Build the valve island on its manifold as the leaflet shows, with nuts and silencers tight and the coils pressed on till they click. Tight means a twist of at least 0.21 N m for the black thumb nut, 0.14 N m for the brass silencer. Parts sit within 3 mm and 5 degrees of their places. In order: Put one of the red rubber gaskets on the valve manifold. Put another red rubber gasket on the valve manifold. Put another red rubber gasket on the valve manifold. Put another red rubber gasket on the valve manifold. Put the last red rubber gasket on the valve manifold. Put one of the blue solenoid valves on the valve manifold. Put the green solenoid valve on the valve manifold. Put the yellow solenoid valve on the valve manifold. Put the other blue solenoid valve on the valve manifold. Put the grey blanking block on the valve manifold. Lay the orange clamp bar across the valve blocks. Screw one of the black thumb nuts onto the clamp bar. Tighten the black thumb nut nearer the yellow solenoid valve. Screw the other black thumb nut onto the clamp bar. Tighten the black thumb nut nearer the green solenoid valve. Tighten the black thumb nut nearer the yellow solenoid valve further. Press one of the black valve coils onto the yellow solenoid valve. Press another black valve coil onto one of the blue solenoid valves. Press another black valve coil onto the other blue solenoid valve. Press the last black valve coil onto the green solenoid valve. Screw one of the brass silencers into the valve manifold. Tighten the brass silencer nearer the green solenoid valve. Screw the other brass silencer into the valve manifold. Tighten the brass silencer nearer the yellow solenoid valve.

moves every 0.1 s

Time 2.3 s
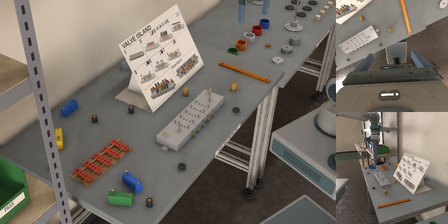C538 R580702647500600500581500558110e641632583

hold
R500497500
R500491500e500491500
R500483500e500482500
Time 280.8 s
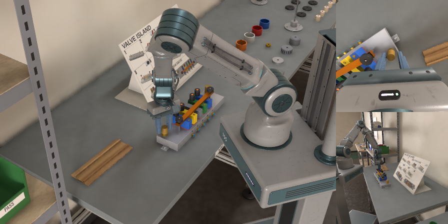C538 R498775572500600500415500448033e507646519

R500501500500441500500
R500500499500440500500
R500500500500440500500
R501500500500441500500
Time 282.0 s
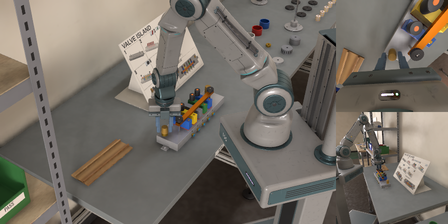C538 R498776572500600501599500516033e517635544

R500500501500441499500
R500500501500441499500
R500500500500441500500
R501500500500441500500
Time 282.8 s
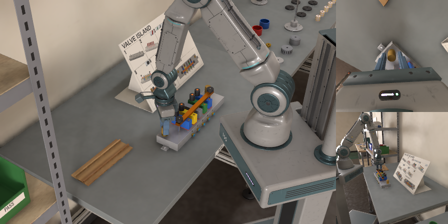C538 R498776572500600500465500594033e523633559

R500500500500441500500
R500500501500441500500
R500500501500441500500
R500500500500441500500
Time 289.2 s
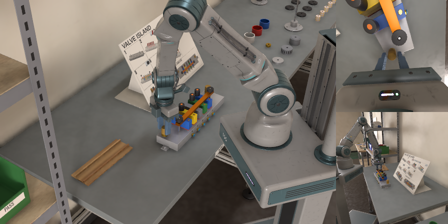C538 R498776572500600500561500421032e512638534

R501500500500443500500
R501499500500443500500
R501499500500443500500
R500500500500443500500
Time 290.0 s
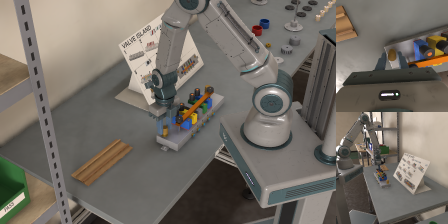C538 R498776572500600500563500578032e520634552

R500500500500443500500
R500500500500443500500
R500500501501443500500
R500500501501443500500
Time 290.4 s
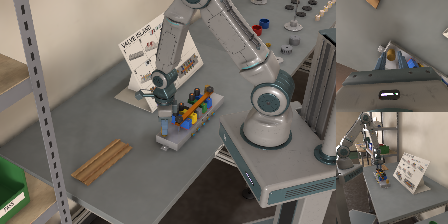C538 R498776572500600500482499598032e523633558

R500500500500443499500
R500500500500444499500
R500500500500444500500
R500500500500443500500
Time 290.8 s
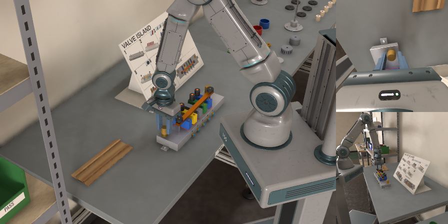C538 R498776572500600500414500552032e525633564

R500500500500443500500
R499500500500443500500e505501513
R500500500500443500500
R500500500500444500500
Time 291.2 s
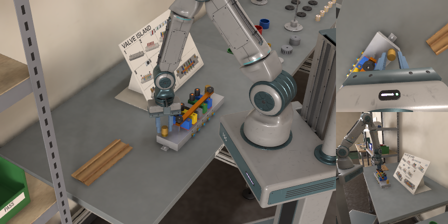C538 R498776572500600500402500480032e528634570

R500500500500444500500
R500500500500443500500
R500500500500443500500
R500500500500447500468
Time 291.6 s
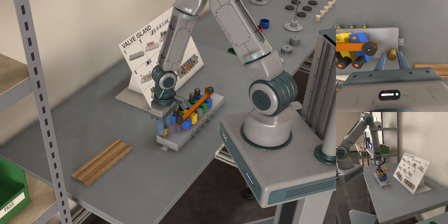C538 R498776572500600500459500409032e532636578

R500500500500467500500
R500500500500488500500
hold
R500500500500505500500
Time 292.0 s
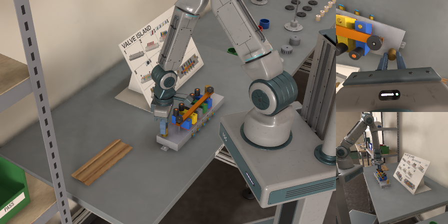C538 R498776572500600500478500402023e533637581

R500500500500525500500
R500500500500547500500
R500500500500558500500
R500500500500560500500
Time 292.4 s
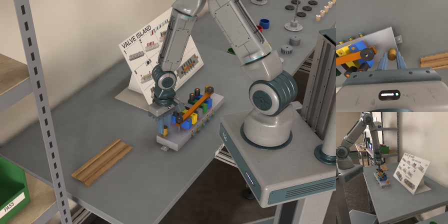C538 R498776572500600500421500438023e530635576

R500500500500559500500
R500500500500559500500
R500499500500560500500
R500499499500560501500
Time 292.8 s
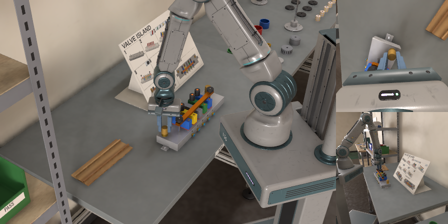C538 R498776572500600500403500522023e527634568

R499499499500559501500
R499499499500559500500
R499499499500559500500
R499499499500559501500
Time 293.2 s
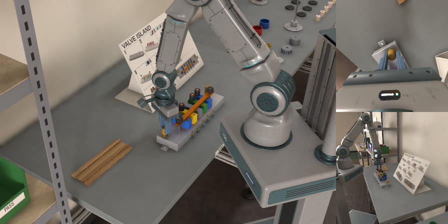C538 R499776572501600500455500589023e524633562

R499499499500559501500e493500482
R498499500500559501500
R498499500500559500500
R498499500500560501500
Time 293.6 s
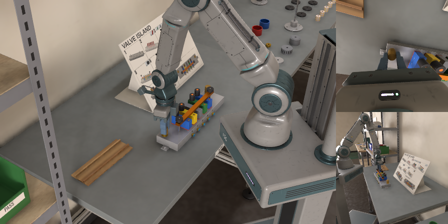C538 R499776572501600500541500591023e521634555

R498499500501560501500
R498499500500559500500
R498499500500559500500
R498499500501559501500
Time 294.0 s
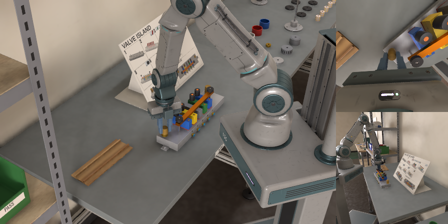C538 R499776571501600500593500537023e517635547

R498499500501560501500
R498499501500560500500
R498499501500559500500
R499499501500560501500
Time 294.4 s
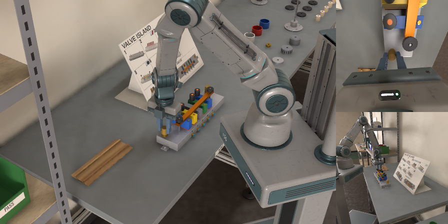C538 R498776572501600500582500443024e513637538

R498499499500560501500
R498499500500556500500
R499499500500536500500
hold
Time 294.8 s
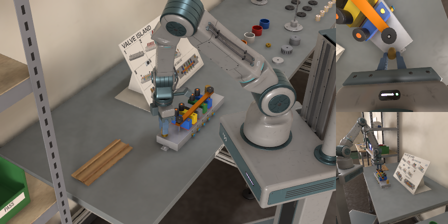C538 R498776572500600500531500405023e511640530

R501500501500503500500
hold
hold
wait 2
R501500500500501500510
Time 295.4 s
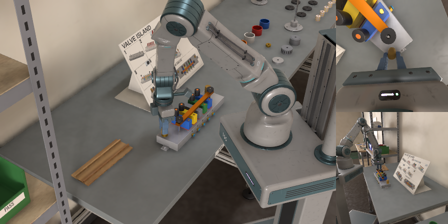C538 R498776572500600500530500405023e511640530

R501500500500501500509
R501500500
hold
hold
hold
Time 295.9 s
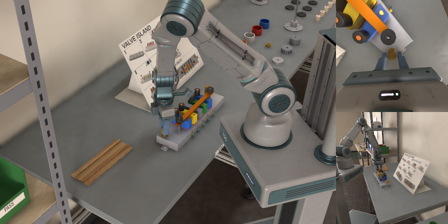C538 R498776572500600500529500404032e511640530

R500490500
R500479500500498500500
R500471499500492500500
R500467499500485500500
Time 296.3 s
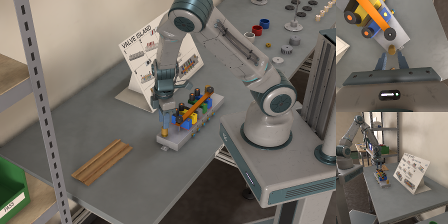C538 R498766572500600500537500407032e516635527

R500460500500475500500
R501457500500468499540
R501464500501471499540
R500475500501479500534
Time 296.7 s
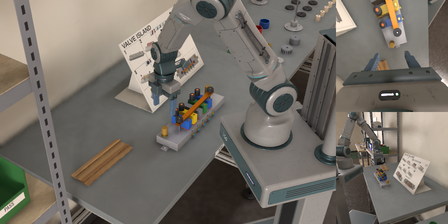C538 R498751572500600500568500427072e530625525

R499487501500489500500
hold
R500500500
hold
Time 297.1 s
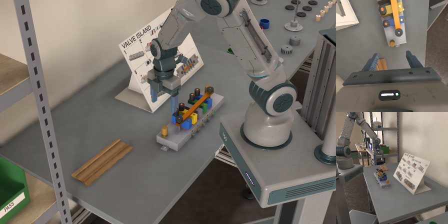C538 R498748572500600500575500434080e533623525

hold
hold
hold
hold
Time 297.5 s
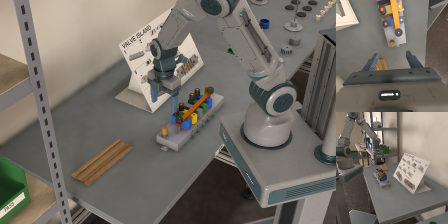C538 R498748572500600500575500434080e533623525

hold
hold
hold
hold
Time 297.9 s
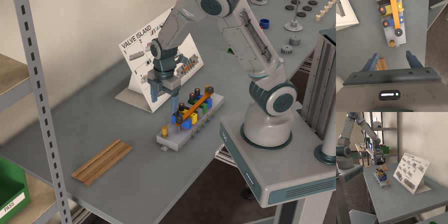C538 R498748572500600500575500434080e533623525

done
